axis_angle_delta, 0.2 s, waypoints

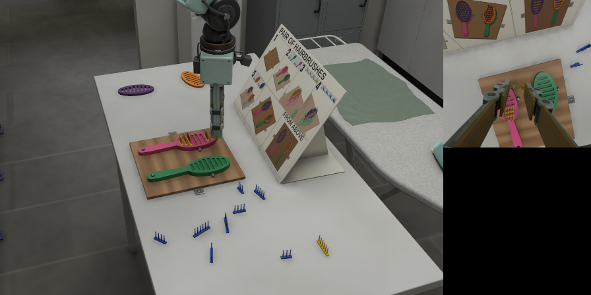R 948 73 973, 0 0 -100, -38 -93 0, 33. Base. Camera 577 -1039 1779, 26 76 -60, 95 -32 1

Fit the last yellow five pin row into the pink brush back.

position: -1.0 1.6 0.0; rotation: 0.00 0.00 1.00 9.5; gripper: 0.0
base: 0.0 0.0 0.0
